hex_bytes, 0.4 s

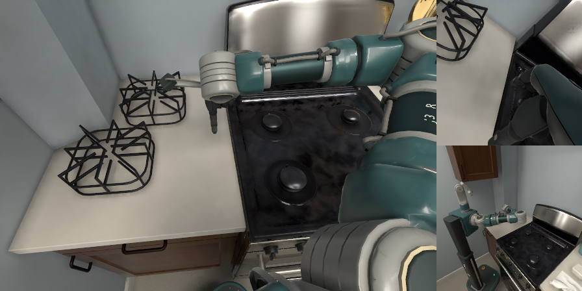R -9 417 436, 0 100 2, 4 -2 100, 66, tips 15 -9 124, 15 101 125, 6 43 74, -10 40 66, -22 39 60. Base. Head -31 52. Camera 554, 0 79 61, 100 0 0

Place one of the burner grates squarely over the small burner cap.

C345E27F87E47FC77C4737F57F27FD7F781C7F7800800800800800800800800800800800800800800
